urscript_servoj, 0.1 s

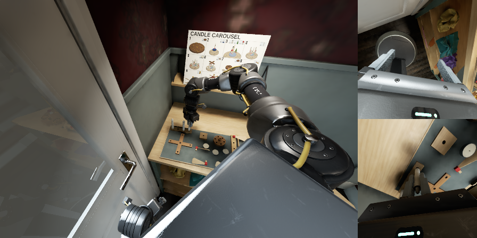R joints 80 52 -107 81 -64 -2 36, 515 -458 98, 0 0 -100, -99 10 0, 14. L joints -5 5 -55 122 0 -100 60, 253 -19 60, 13 -22 -97, 7 -97 23, 110. Torso joints 903. Base. Head -38 47. Camera 113 -50 749, 54 -42 -73, -62 -79 0
servoj([1.4016, 0.9098, -1.8759, 1.4210, -1.1207, -0.0397, 0.6228]) # right
rq_move(221) # right
servoj([-0.0852, 0.0860, -0.9581, 2.1256, -0.0038, -1.7469, 1.0511]) # left
rq_move(0) # left
set_torso([0.903])
set_base([0.000, 0.000, 0.0000])
set_head([-0.6645, 0.8138])

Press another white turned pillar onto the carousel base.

servoj([1.4303, 0.9227, -1.8653, 1.4484, -1.1573, -0.0348, 0.6352]) # right
rq_move(254) # right
servoj([-0.0852, 0.0853, -0.9573, 2.1250, -0.0036, -1.7471, 1.0500]) # left
set_base([0.000, 0.000, -0.0002])
